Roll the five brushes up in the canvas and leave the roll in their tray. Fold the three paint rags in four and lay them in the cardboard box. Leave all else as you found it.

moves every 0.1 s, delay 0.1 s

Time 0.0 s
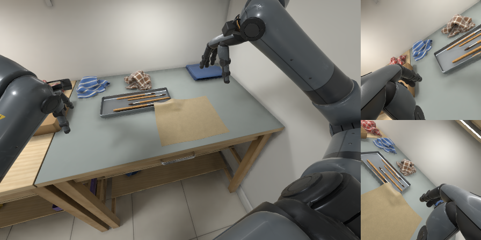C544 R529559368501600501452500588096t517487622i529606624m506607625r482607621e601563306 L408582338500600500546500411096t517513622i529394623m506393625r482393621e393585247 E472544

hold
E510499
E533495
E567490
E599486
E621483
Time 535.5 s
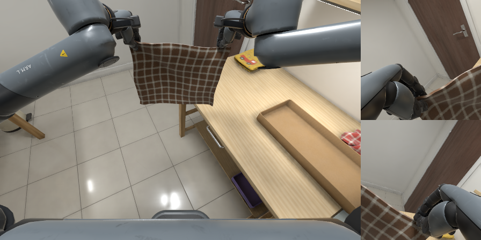C554 R534564368488594531503469595000t516549620i524554624m506554624r486543557e607506273 L463562367513594531503531405000t516460623i524442625m506445624r486457557e388561284 E500554

B500500415
Rm500483490 B500500414
B500500413
B500500412
B500500413
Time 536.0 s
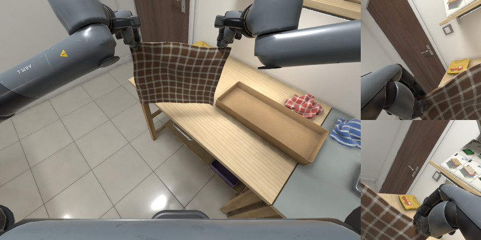C554 R534564368488594531503469595000t516549620i524554624m506555624r486543557e607507273 L463562367513594531503531405000t517460623i524442625m506445624r486457557e388561284 E500554

B500500415
B500500416
B500500418
B500500421
Ri499483492 B500500424
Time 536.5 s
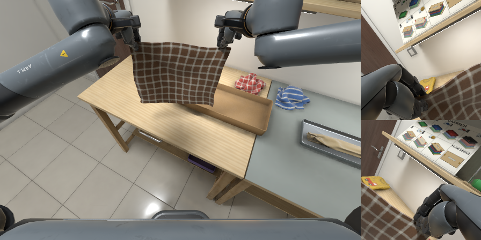C554 R534564368488594531503469595000t516549620i524554624m506555625r486543557e607507273 L463562367513594531503531405000t517460623i524442625m506445624r486457557e388561284 E500554

B500500428
R499500500 B500500433
B500500438
B500500443
Rt506526485 B500500449
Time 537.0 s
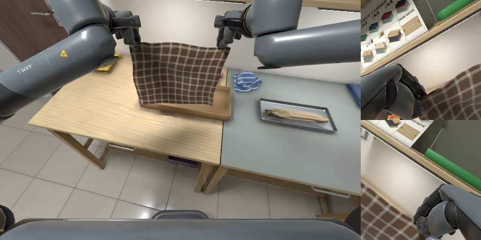C554 R534564368488594531503469595000t516549620i524554624m506555625r486543557e607507273 L463562367513594532503531405000t517460623i524442625m506445624r486457557e388561284 E500554

B500500455
L499500500 B500500461
B500500467
R498499500 B500500474
L498500499 B500500481
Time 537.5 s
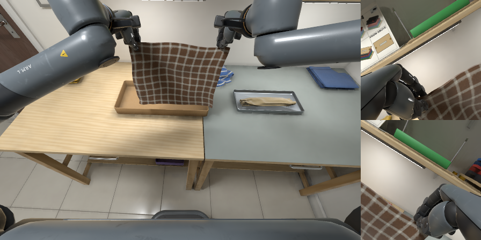C554 R534564368488594531503469595000t516549620i524554624m506555625r486543557e607507273 L463562367513594532503531405000t517460623i524442625m506446624r486457557e388561284 E500554

B500500488
R499500500
hold
hold
hold
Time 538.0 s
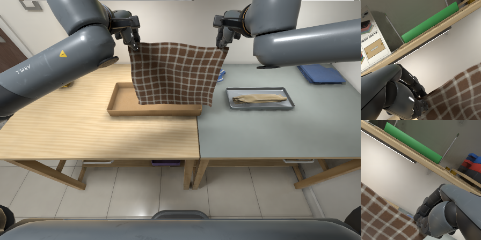C554 R533564369488594531503469595000t516549621i524554624m506555625r486543557e607506273 L463562367513594532503531405000t517460623i524442625m506446624r486457557e387561284 E500554

hold
R500500499500499500500
hold
R500500500500500500500
hold
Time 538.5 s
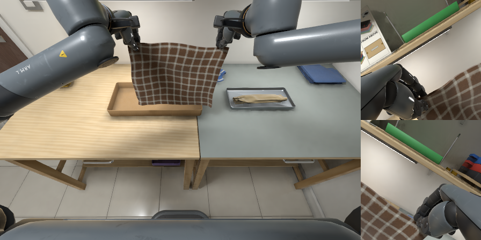C554 R533564368488594531502469595000t516549621i524554624m506555625r486543557e607506273 L463562367513594532503531405000t517460623i524442625m506446624r486457557e388561284 E500554

hold
hold
hold
hold
hold
R498499497498500499500 L498502497498500501500
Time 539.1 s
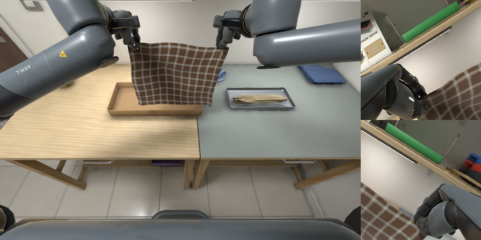C554 R533564369488594531502469595000t516549621i524554624m506555625r486543557e607506273 L463562367513594532503531405000t517460623i524442625m506446624r486457557e388561283 E500554

R496498493496500497500 L495505495496501503500
R494498491495500496500 L494505494495501504500
R494499490495500496500 L494505492495501503500
R497501488494500498500 L496504489494501502500
R500503485492500499500 L499504486492500501500
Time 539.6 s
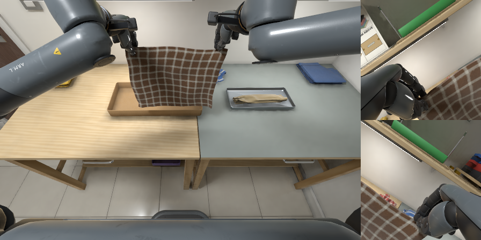C554 R531564364493597524501476597000t515549621i524554624m506555625r486543557e605504274 L460565363509597524501524403000t517460623i524442625m506446624r486457557e387560283 E500554

R502503484492499500500 L501503484491500501500
R501503484492499500500 L500503483492501500500
R500504484491500500500 L499503483492501500500i498520491
R499504484491499500500 L499504483491501500500
R500503484492499500500e500496494 L499504483491501500500
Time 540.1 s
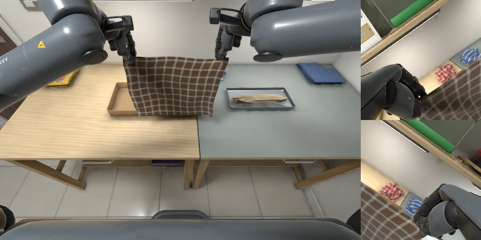C554 R531566355492599509500491600000t516549620i524554624m506555625r486543557e605502271 L460567354509599509500509400000t517460623i524443625m506446624r486457557e385559281 E500554

R500503484492500500500 L499504483491501500500
R500503483491500500500 L500503483492501501500
R500504483491499500500 L500502484492501501500
R500504484492499500500 L501503485491501500500
R500504484492499500500 L501504485491500500500
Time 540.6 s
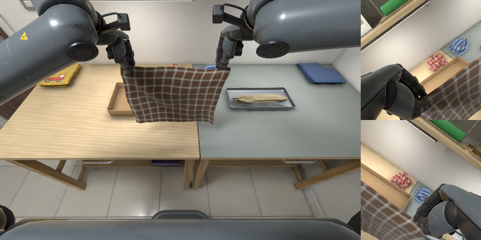C554 R531568346492599493498506600000t516549620i524554624m506555625r486543557e606501269 L460568345509599494498494400000t517460623i524443625m506446624r486457557e385557281 E500554

R500504484491499500500 L501503484491500500500
R500504484491499500500 L500503483491501500500
R500504484492499500500 L499503483492501500500
R500504483492499499500 L498504483492501500500
R500504484491500499500e498496499 L499504483491501500500
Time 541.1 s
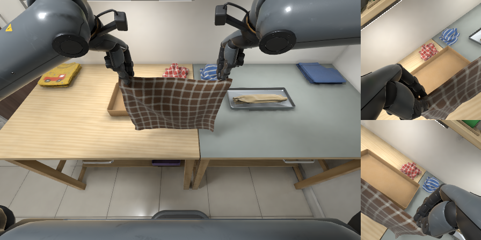C554 R531570336492597478497522598000t516549620i524554624m506555625r486543557e607501267 L460570336509597479497479402000t517460623i524443625m506446624r486457557e384557280 E500554

R500505484491500500500e498497499 L500504484491501500500
R500506488494500500500e500499499 L500504488494501501500
R500506491497499500500 L500505491496500501500
R500505492497499500500 L500506492497500500500
R500504492497500500500 L500506492498500500500
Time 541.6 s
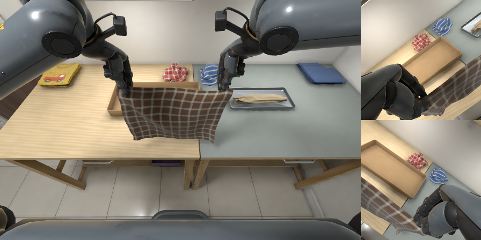C554 R531573329493594468496532595000t516549620i524554624m506555625r486543557e606501267 L460573329508594467496468405000t517460623i524443625m506446624r486457557e384557279 E500554

R500504492498500500500 L499506492498500500500
R500505491498500500500 L499505492497500500500
R500505491497500500500 L500505492497501500500
R501505492 L500505492
R501506496 L500507496499500500500
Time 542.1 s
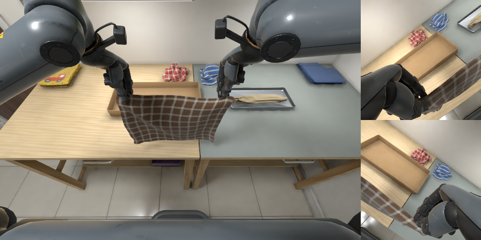C554 R531576324493593463496537593000t516549620i524554624m506555625r486543557e607502266 L460576325508593464495464407000t517460623i524443625m506446624r486457557e383558277 E500554

R500507499 L500508499
R499508500 L500508501
R500509501499500500500 L500508501
R500510503 L501509503
R500511505 L501511505
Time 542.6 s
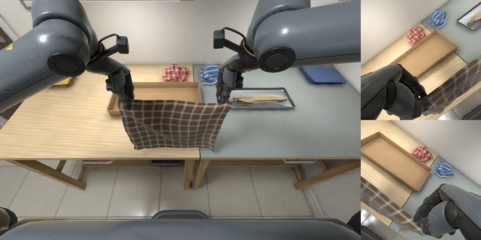C554 R531580324493592462496537593000t516549620i524554624m506555625r486543557e607502267 L460580324508593463496463407000t517460623i524443625m506446624r486457557e382559276 E500554

R500512507 L500512507
R500512507 L500512508
R500512507e495499507 L500512507
R500512508501500500500e495498507 L500511507
R499511511503500500500 L500512510502500500500
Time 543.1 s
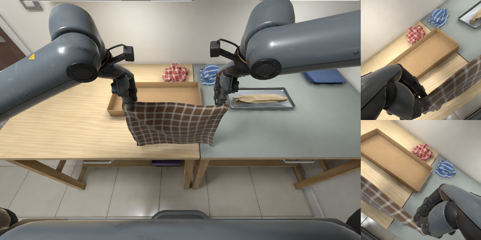C554 R531586328493592462496538593000t516550620i524554624m506555625r486543557e605503271 L460586328508592463495463407000t517460623i524443625m506446624r486457557e383562276 E500554

R500512513504500500500 L501513514504500500500
R501513515505501500500 L500513515505499500500
R501513515506501500500 L500512516506499500500
R501513515506501500500 L499512516506500500500
R500513515505500500500 L499512515505500500500
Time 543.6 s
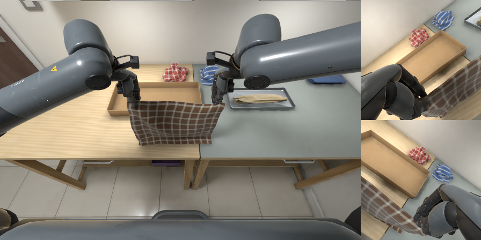C554 R531593335493595470497530595000t515550620i524554624m506555625r486543557e603504276 L460593336508595470496470405000t517460623i524443625m506446624r486457557e384565276 E500554

R500513515505500500500 L500512515505499500500
R499512516506501500500 L500513515505499500500
R499512516506501500500 L500514515506500500500
R500513515505501500500e495505510 L500513515506500500500
R500513515505500501500 L500513514505499500500
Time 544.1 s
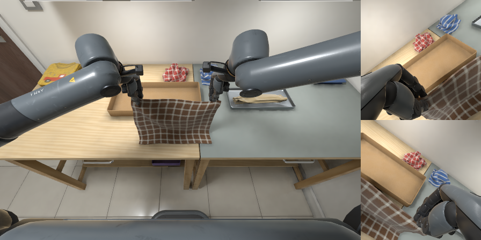C554 R531600344493598479497521598000t515550620i524554624m506555625r486543557e601507282 L460600344508598479497480402000t517460623i524443625m506446624r486457557e385569276 E500554

R500513515506500501500 L499513515505499500500
R500513515506501500500e503517510 L500513515506500500500
R501513515505501500500 L500513516506500500500
R501513515505501500500 L500514515505499500500
R500513515506500500500 L500513515505499500500
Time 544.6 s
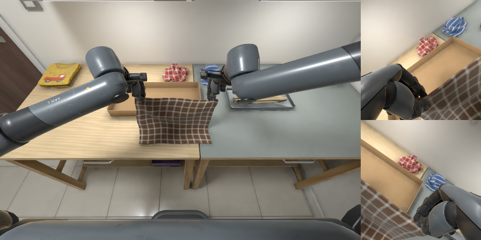C554 R531608353492599488498512599000t515550620i524554624m506555625r486543557e601513287 L460608353508599489498489401000t517460623i524443625m506446624r486457557e387573277 E500554

R500513515506500500500 L501513515506500499500
R501512516505501500500 L501512515506500499500
R500512515505501500500 L500513515505499500500
R500512514505500500500 L500512514505499500500
R500508509504500501500 L500507508
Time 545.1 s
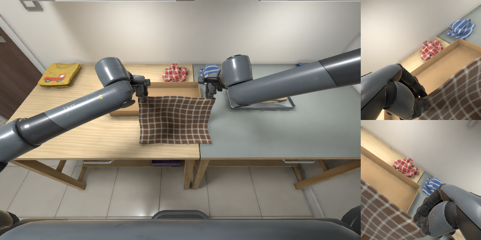C554 R531615362493600498499502600000t515550620i524554624m506555625r486543557e599520292 L460615362509600498499498400000t517460623i524443625m506446624r486457557e389577278 E500554

hold
L500499500501500500500
hold
hold
hold
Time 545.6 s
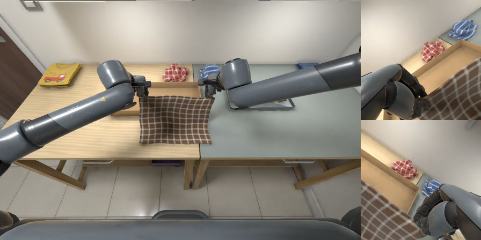C554 R531616363492600500499500600000t515550620i524554624m506555625r486543557e599522293 L460616363509600500499500400000t517460623i524443625m506446624r486457557e390579278 E500554

hold
L500500499
hold
hold
hold
hold
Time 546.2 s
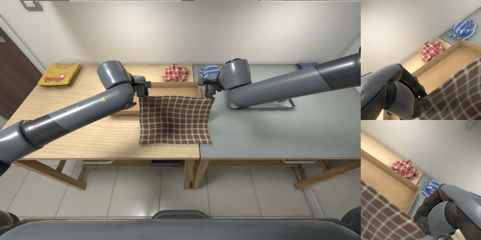C554 R531616363492600500499500600000t515550620i524554624m506555625r486543557e599522293 L460616363509600500499500400000t517460623i524443625m506446624r486457557e390579277 E500554

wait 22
R500503498503500499500 L499503498503500501500
R500507495506501498500 L499506495506499501500e495502492
R500509494507501499500 L499508494507499501500
R499509493507501499500 L498509493507499501500
R499508491507500499500 L499509492507500501500
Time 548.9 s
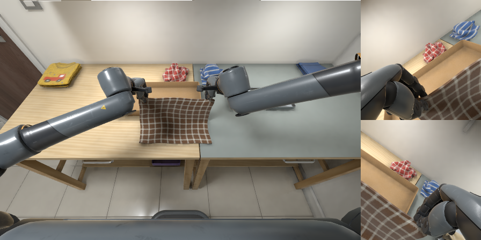C554 R531618362494600507500493600000t515550620i524554624m506555625r486543557e600525293 L460618362508599507500507400000t517460623i524443625m506446624r486457557e388579275 E500554

R499508489507500500500e503509500 L499508490507500500500
R500508488507501500500 L500507489507500500500
R499508486507501500500 L500508488507499500500
R500508486507500500500 L500508488507499500500
R500508487507500500500 L501508488507500500500
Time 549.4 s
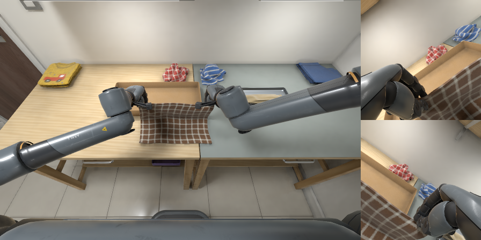C554 R531622357495598520501480598000t515550620i524554624m506555625r486543557e603531293 L460622357507598520500520402000t517460623i524442625m506446624r486457557e386583267 E500554

R500508487507501500500 L500508488508500500500
R500508487506501500500 L500508488507499500500
R500508487506500500500 L500509488506499500500
R500510487506500500500 L500510489506500500500
R500511487506500500500 L500510489506500500500
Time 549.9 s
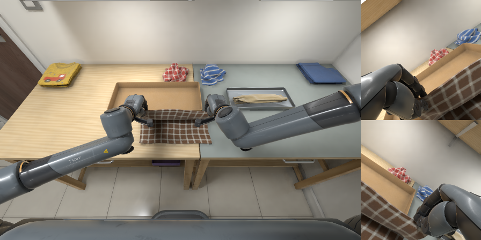C554 R531626351495595532501468595000t515550620i524554624m506555625r486543557e604538293 L460627351507594532501532405000t517460623i524442625m506446624r486457557e386588258 E500554

R500511487506500500500e503520499 L500510488506499500500
R500511487506501500500e503523499 L500510488506499500500
R500512488506501500500e500520500 L500511489506500500500e500504491
R500512488506500500500e498516502 L499510490506500500500e500504486
R500511488505500500500 L498510490506500500500e502505484
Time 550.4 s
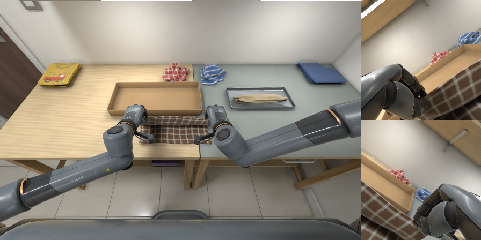C554 R530632344495590543502457590000t515550620i524554624m506554624r486543557e605548293 L460632345507590543502543410000t517459623i524442625m506446624r486457557e385591251 E500554

R500511489504501500500 L500510490505500499500
R501511491504501500500e500518498 L500510491504499500500
R500511493504500500500e500519497 L501509493503499500500
R500512492503500500500e501518496 L501510493503500500500
R500511492503500500500 L500510493503500500500
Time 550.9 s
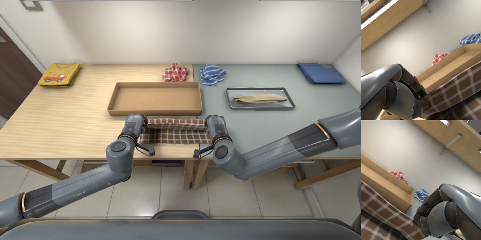C554 R531638339496586550502450587000t515550620i524553624m506554624r486543557e604557293 L460637340506586550503550414000t517459623i524442625m506446624r486457557e387594244 E500554

R500511491503500500500 L500510493503500500500
R500511491503500500500 L500509493504500500500
R500511492503500500500 L500509492504500500500
R500511492503500500500 L500510492503500500500
R501511493503501500500 L500509493503500500500
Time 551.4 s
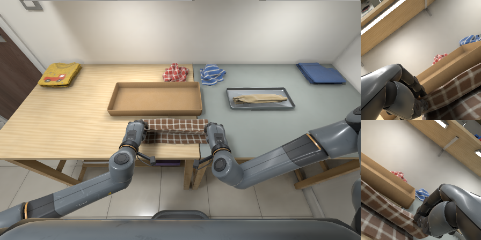C554 R530644335496583555502445584000t515550620i524553624m506554624r486543557e603564292 L460642336506583556503556417000t518459622i524442625m506446624r486457557e388596239 E500554

R500507495e500511496
R500502498501500500500 L500502499
hold
hold
R500503498 L500502498501500500500
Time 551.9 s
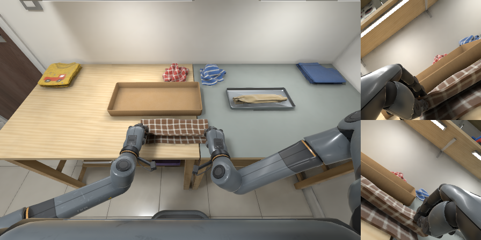C554 R531646333496582558503442582000t515550620i524553624m506554624r486543557e602569291 L460645335506581558503558418000t518459622i524442625m506446624r486457557e388597238 E500554

R500505497501500500500 L500504496
R499507496502500500500 L500506495502500500500
R499507496502500500500e499512495 L500506496
R499507496502500500500e501513493 L499506496502499500500
R500507497502500500500e501512493 L499506496
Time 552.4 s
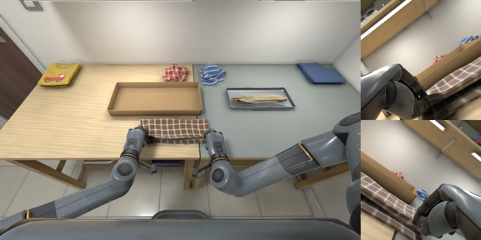C554 R530649332496580559503441581000t515550620i524553624m506554624r486543557e602572290 L460647333506580560502560420000t518459622i524442625m506446624r486457557e389598236 E500554

R500507496502500500500 L499506496502500500500
R500507496 L499505497
R500505497501500500500 L499504498
hold
hold
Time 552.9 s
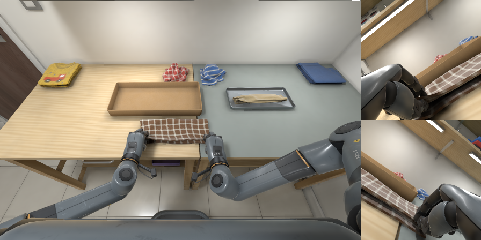C554 R530652330496578562503438578000t515550620i524553624m506554624r486543557e602577288 L459650331506578562503562421000t518459622i524442625m506446624r486457557e389598236 E500554

hold
hold
hold
R500500502t506522487i499485493m500486491 L499499501t504470485i498519492m500514492r500501501
R501498503t504509496i499492497m500492496r500498504 L499499502t502483493i499511496m500507496r500502504
R501497503t502488502i500505500m500505500r500499505 L499499502t500503500i500499499m500496500r500501505
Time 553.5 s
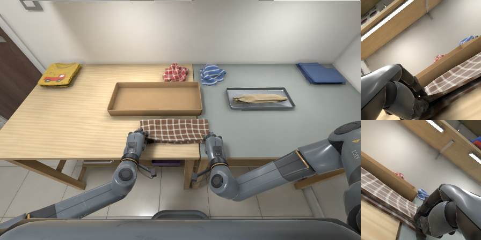C554 R530652330496578562503438578000t515550620i524553624m506554624r486543557e601577288 L459650332506579562503562421000t518459623i524442625m506446624r486458557e389598235 E500554

R501497502t502487503i500503500m500503500r500497507 L499499502t499505501m500496501r500502507
R501497502t502481503i501509501m500510501r500498507 L499498502t499512501i501493500m500491501r500501507
R501497502t501484502i501510501m500510501r500499505 Lt499515501i501491500m500490500
R503498498t500491500 L497499497t500509500i501494500m500493500
R505499494t499498500i500501500m500501500 L495499493t500502500i500499500m500499500
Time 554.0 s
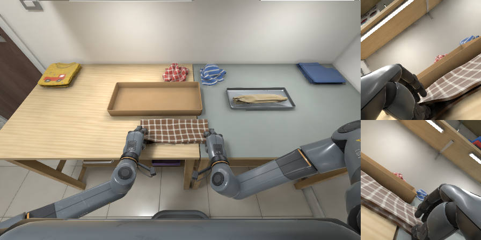C554 R531650331496578562503438579017t517530623i525564625m506564625r487540566e602575288 L459649332506578562503562421020t517471623i525435624m506435624r487460567e389598236 E500554

R506500491t499497500i500502500m500501500 L493500491t500502500i500499500m500499500
R505499491t499496501m500501500 L493500490t499503501
R505499491t500498500m500502500 L493500490m500499500
R506499491 L494500491t499504500
R506499491 L494501491t499503500
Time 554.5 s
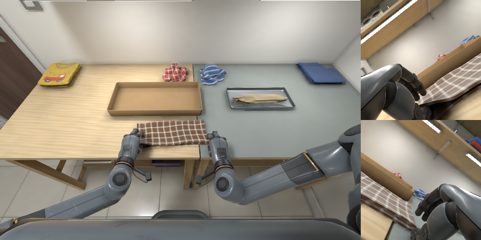C554 R534650327496578562503438579024t517526624i525567625m506566625r487540567e605575286 L455649327506579562503562421023t517472624i525433624m506433624r487460567e386594232 E500554

R506499491t500499500i500501500m500501500 L493500491t499505500i500499500m500499500
R507495492 L492495492e492488498
R507490494t500498500i500502500m500502500 L492490493t499505501i500498500m500498500
R507488495 L493488493
R508488494t500498500i500502500m500502500e512493488 L492488492t500501500i500498500m500498500
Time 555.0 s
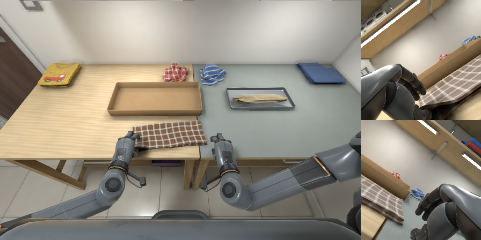C554 R537647322496579562503438579026t517525623i525568625m506568625r487540567e608573283 L451646323506579562503561421030t516478624i525432624m506431625r487460567e383589230 E500554

R508488493 L492487492t501499500
R508489493 L492488492
R504493496 L495493495
L498497499t500499500
hold
